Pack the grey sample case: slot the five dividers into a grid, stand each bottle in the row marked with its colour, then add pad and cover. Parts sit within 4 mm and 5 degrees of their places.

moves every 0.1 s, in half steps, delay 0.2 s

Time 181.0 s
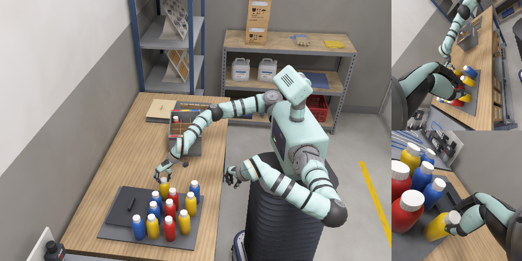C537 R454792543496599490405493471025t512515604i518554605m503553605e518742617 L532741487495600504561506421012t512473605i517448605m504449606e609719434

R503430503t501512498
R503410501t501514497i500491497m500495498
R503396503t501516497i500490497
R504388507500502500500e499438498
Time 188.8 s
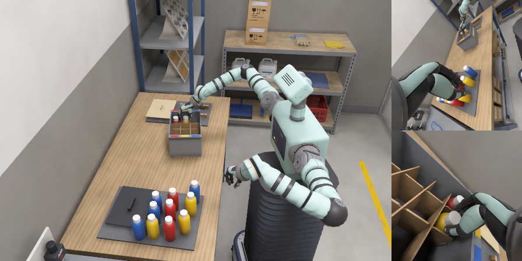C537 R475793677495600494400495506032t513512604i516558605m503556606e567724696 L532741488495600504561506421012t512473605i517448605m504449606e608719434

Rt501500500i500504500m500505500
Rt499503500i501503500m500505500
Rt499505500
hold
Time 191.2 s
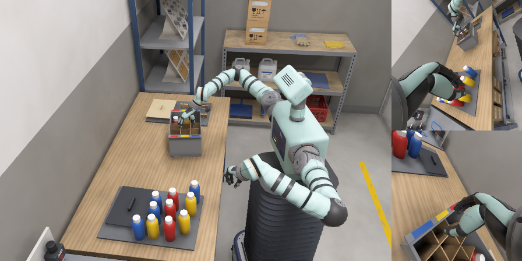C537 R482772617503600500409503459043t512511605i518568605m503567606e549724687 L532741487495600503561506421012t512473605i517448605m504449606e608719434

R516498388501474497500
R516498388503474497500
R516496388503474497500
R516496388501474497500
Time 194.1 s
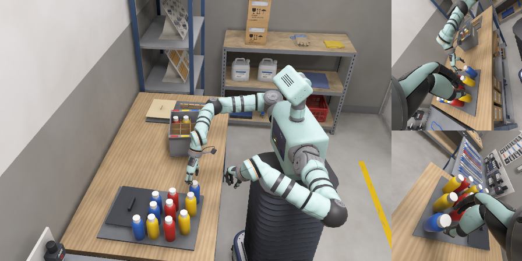C537 R492784537507599512453514413043t512511605i518568605m503567606e517738624 L532741487495600504561506421012t512473605i517448605m504449606e609719434

R501528504
R503524503
R503512501
R503502501
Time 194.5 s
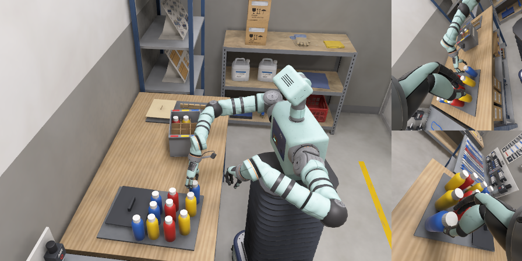C537 R491791537507599512453514413043t512511605i518568605m503567606e518742623 L532741487495600504561506421012t512473605i517448605m504449606e609719434

hold
Rt500504500i500497500m501497500
Rt500506500i500495500m501494500
Ri500495500
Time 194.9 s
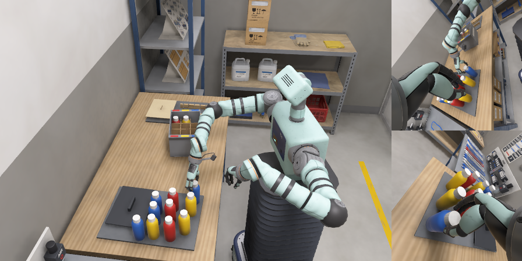C537 R492792537507599512453514413040t512513605i518566605m503566606e518743623 L532741487495600504561506421012t512473605i517448605m504449606e609719434

Rt500505500i500495500m500494500
Rt500499500i500494500m500494500
Ri500495500m500494500
Ri500494500m500494500
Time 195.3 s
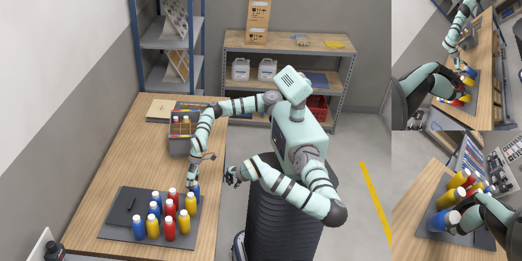C537 R492792537507599512453514413030t512516605i518560605m504559606e518743623 L532741487495600504561506421012t512473605i517448605m504449606e609719434

Ri500494500m500494500
Ri500494500m500494500
Rt501506499i500498499m500499499
Rt501513498i500496498m500498498
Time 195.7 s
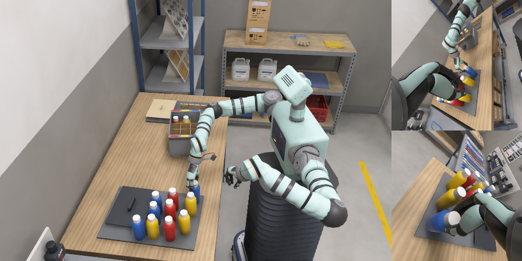C537 R492792536507599512453514413027t512513605i518554606m504552606e518743623 L532741487495600504561506421012t512473605i517448605m504449606e609719434

Rt502520496i500492497m500497498
Ri499490497m500495498
Rt501517496i499488496m500493497
hold
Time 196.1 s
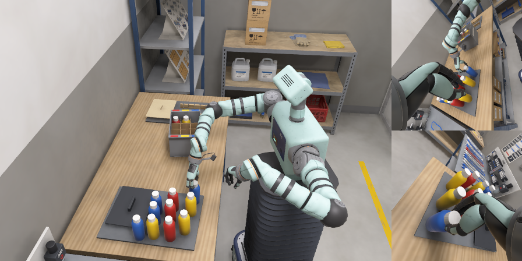C537 R491792537507599512453514413025t513517604i518555605m504553605e518743623 L532741487495600504561506421012t512473605i517448605m504449606e609719434

hold
Rm500494498
hold
hold
R503496501
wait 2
R503478503
R503458503
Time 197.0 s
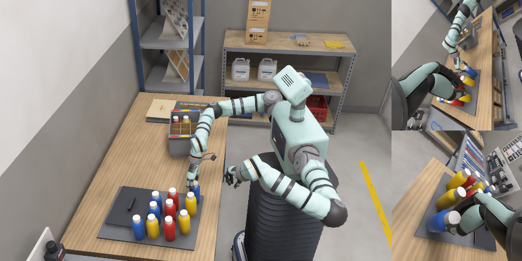C537 R492792536507599512453514413024t513516604i517555605m503553605e518743623 L532741487495600504561506421012t512473605i517448605m504449606e609719434

R501436502
R503416501
R503400503
R502392506
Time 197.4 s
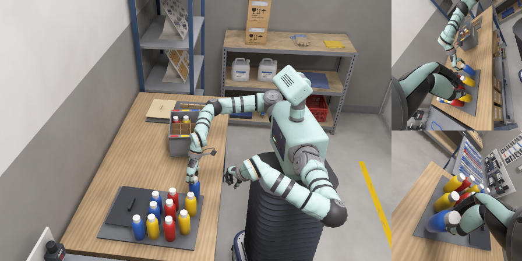C537 R492780536507599512453514413024t512517604i518555605m503553605e517735624 L532741487495600504561506421012t512473605i517448605m504449606e609719434

R501390516
R502398533
R500418561
R500440588501502497500
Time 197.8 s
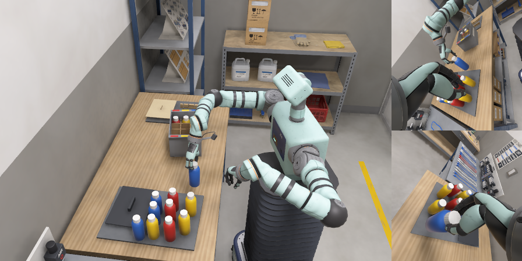C537 R492757540506599512452514413024t512517604i518555605m503553605e517722626 L532741487495600504561506421012t512473605i517448605m504449606e609719434

R498464603t500517497
R496486610
R497496612503502497500
R499498611
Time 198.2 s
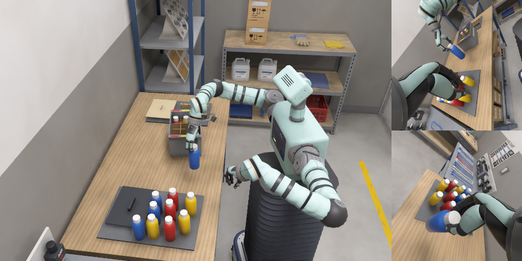C537 R491749563507599512452514414024t512517605i518555605m503553605e520719644 L532741487495600504561506421012t512473605i517448605m504449606e609719434

R498498609503502497500
R498498609503502497500
R497498612
R497498612504502499500
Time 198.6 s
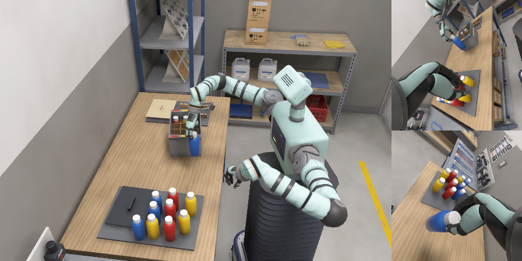C537 R490749584509599513451516415024t511517605i518555605m503553605e528719663 L532741487495600504561506421012t512473605i517448605m504449606e609719434

R499498611503504497500
R497498612
R497498612504502499500
R496498610504502499500
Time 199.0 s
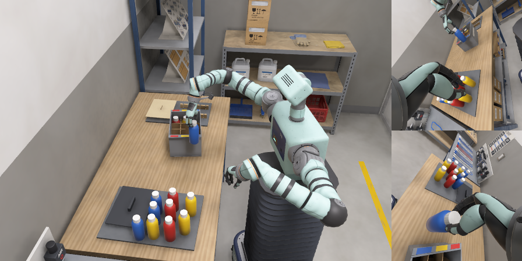C537 R490749608510599514449517415024t511517605i518555605m503553605e540720678 L532741487495600504561506421012t512473605i517448605m504449606e609719434

R498498609503502497500
R498500609
R498498609504502499500
R498498609504504499500
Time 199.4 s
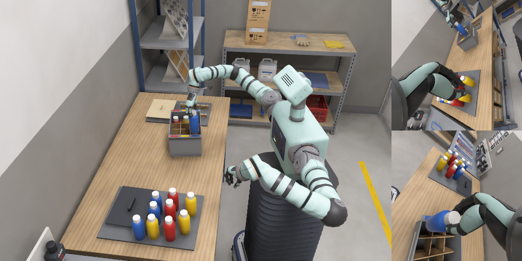C537 R489750635511598516449519416024t511517605i518555605m503553605e551719687 L532741487495600504561506421012t512473605i517448605m504449606e609719434

R498498609
R498498607
R499496605504502499500
R499496599
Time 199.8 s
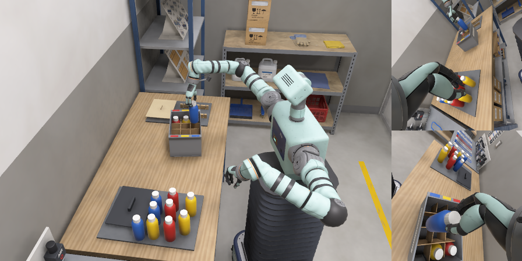C537 R488750658512598516447520417024t511517605i518555605m503553605e560717692 L532741488495600504561506421012t512473605i517448605m504449606e608719434

R499496580504502499500
R500496554
R502496527
hold
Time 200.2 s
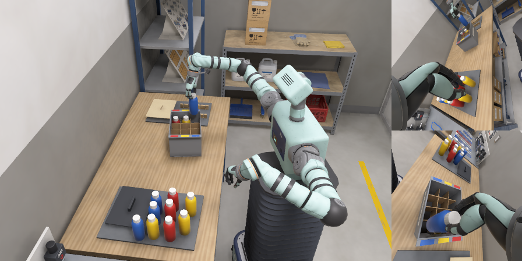C537 R487750673513598517447521418024t511517605i518555605m503553605e563717693 L532741488495600503561506421012t512473605i517448605m504449606e608719434

hold
hold
Rt502517496i500489497
hold
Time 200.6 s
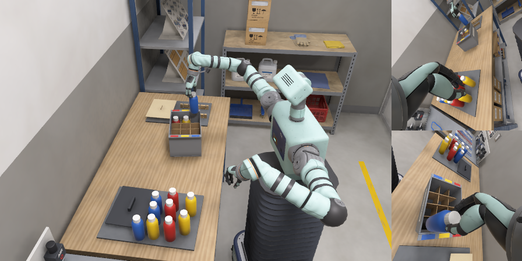C537 R488750674513598518446522418024t511517605i518555605m503553605e563717693 L532741488495600504561506421012t512473605i517448605m504449606e608719434

R503496495
hold
hold
hold
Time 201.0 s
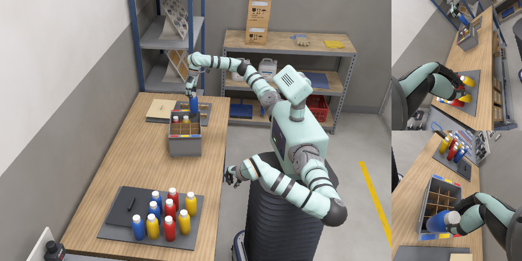C537 R487750674513598518446522418024t511517605i518555605m503553605e563717693 L532741488495600503561506421012t512473605i517448605m504449606e608719434

R501506496
R498518492
R498528494
R502536499
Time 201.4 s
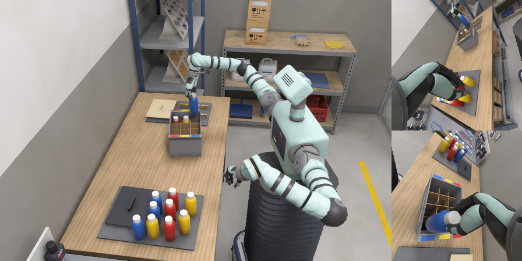C537 R487752673513598518447522418024t511517605i518555605m503553605e562718693 L532741488495600503561506421012t512473605i517448605m504449606e608719434

R508536506
R514532510
R516526512
R513524509
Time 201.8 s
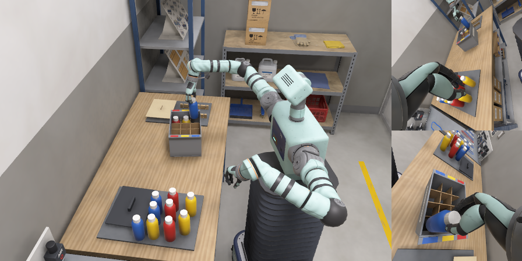C537 R488762675513598518446522419024t512517605i518555605m503553605e564719694 L532741488495600504561506421012t512473605i517448605m504449606e608719434

R508522504
R504522501
R503528501496500501500
R503534501494500506500t503517496m501494498
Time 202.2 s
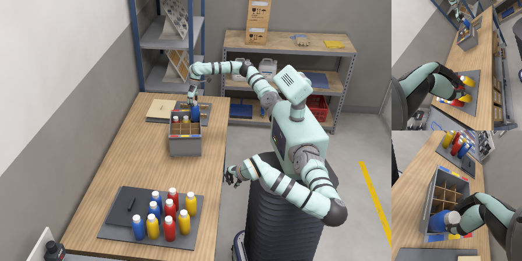C537 R489768675513598517446521418024t512517605i518555605m503553605e566720695 L532741488495600504561506421012t512473605i517448605m504449606e608719434

R507542502492500509500
R509548503492500507500
R508554504495500504500e505508503
R504558501499500503500
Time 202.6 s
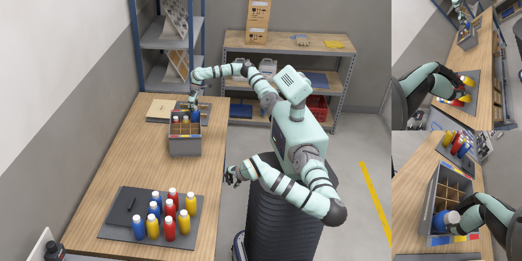C537 R490777676508599512446515417024t513517605i518555605m504553606e569722696 L532741488495600504561506421012t512473605i517448605m504449606e608719434

R502554499
R502546499
R502534499
R504520499
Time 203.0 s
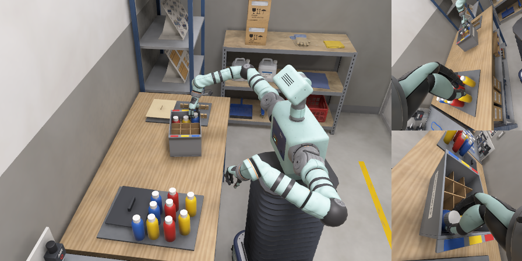C537 R490790676508599511446514417024t513517605i518555606m504553606e567725696 L532741488495600504561506421012t512473605i517448605m504449606e608719434

R504508499
hold
hold
hold
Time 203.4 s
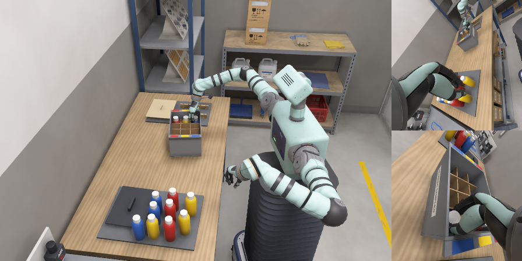C537 R490793676507599511445514417024t513517605i518555606m504553606e567727697 L532741488495600503561506421012t512473605i517448605m504449606e608719434

R502498499t501513497i499491497m500495498
Rt500504499i499497499m500498499
Rt500499500i500501500m500501500
Ri500502500m500502500
Rt500499500i501502500m500502500
Rt500499500i500503500m500503500
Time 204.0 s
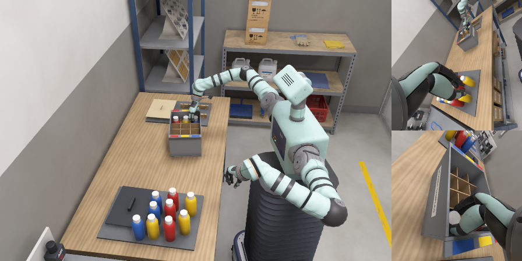C537 R490793676507599511445514417029t512514605i518557605m504555606e567727697 L532741488495600503561506421012t512473605i517448605m504449606e608719434

Rt500496500i500504500m500504500
hold
Rt501496500
hold
hold
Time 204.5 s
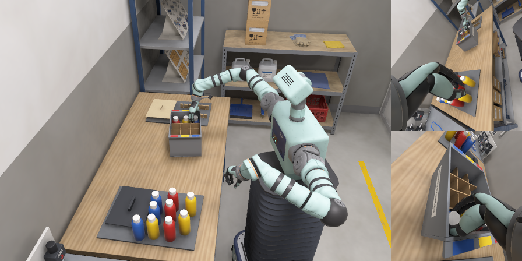C537 R490793676507599511445514417036t513511605i518561605m504559606e567727696 L532741487495600504561506421012t512473605i517448605m504449606e608719434

hold
R503482501498500501500
R503464501t499498499
R503448501
R503436501
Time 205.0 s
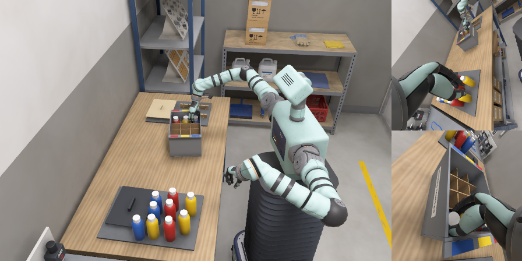C537 R490790676507599511445513417035t514511605i518561605m504559606e568725697 L532741487495600504561506421012t512473605i517448605m504449606e608719434

R502428499t499502500i500502500m500504500
R502424499t500505501
R502436499t500506501
R502454499
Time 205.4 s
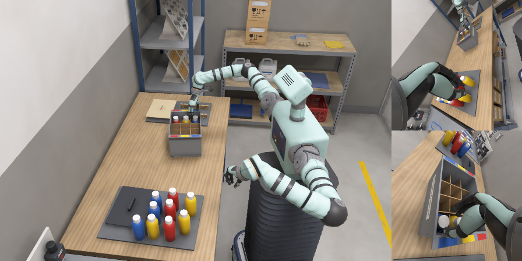C537 R490775676507599511445513417037t513512604i518562605m504562606e569720696 L532741488495600503561506421012t512473605i517448605m504449606e608719434

R502476499t500503500
R502490499
R502496499i499499500
hold
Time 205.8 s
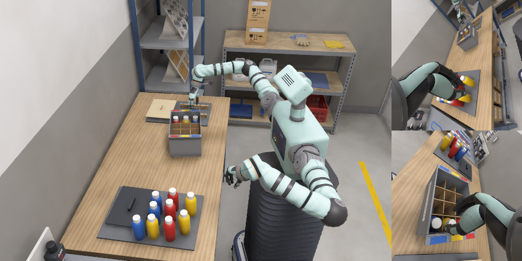C537 R490769676507599511445513417034t513516605i518563605m504563606e570719696 L532741487495600504561506421012t512473605i517448605m504449606e608719434

B500501500
B502507500
B505519500
B508532500
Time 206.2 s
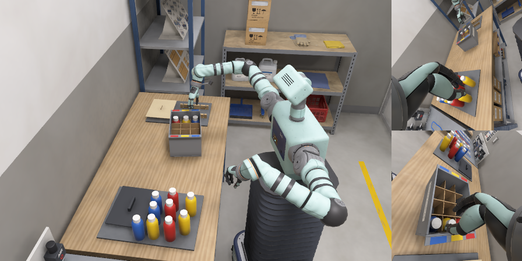C537 R490770675507599510445512417033t513516605i517562605m504563606e569719695 L532740487495600503561505421012t512473605i517448605m504449606e608719433

B511544500
B513552500
B515557500
B515558500
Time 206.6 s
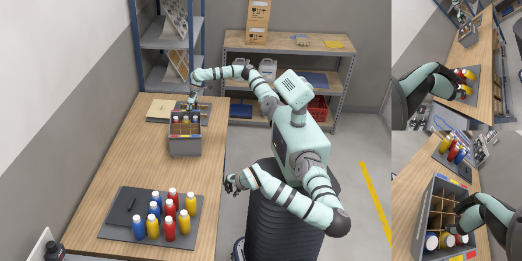C537 R487769653507599511446513417033t513516605i517562605m504563606e567719677 L529741464495600504561506421012t512473605i517448605m504449606e606720415

B514556499
B513550499
B511542500
B508531500
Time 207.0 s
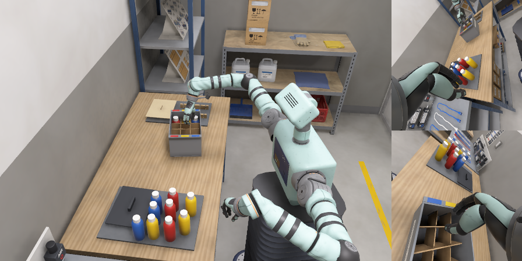C537 R485769629507599511445513417033t513516605i517562605m504563606e565719652 L526741440495600504561506421012t512473605i517448605m504449606e603719390

B504518500
hold
hold
hold
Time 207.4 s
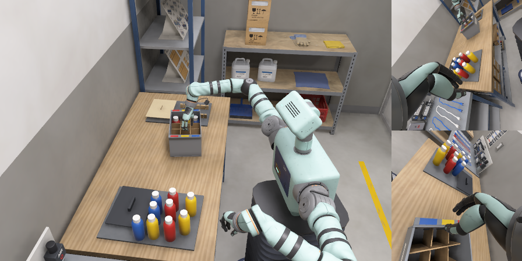C537 R484769622507599511445513417033t513516605i517562605m504563606e564719643 L526741433495600504561506421012t512473605i517448605m504449606e602719381

hold
hold
hold
hold
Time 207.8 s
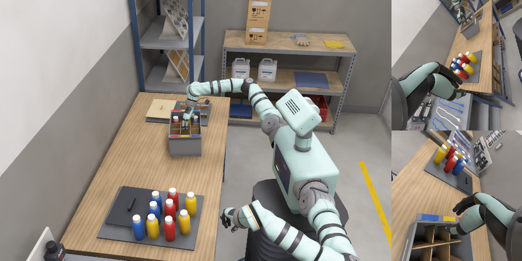C537 R484770623507599511445513417033t513516605i517562605m504563606e563719643 L526741435495600503561506421012t512473605i517448605m504449606e602719381

hold
hold
hold
R498498480498506501500
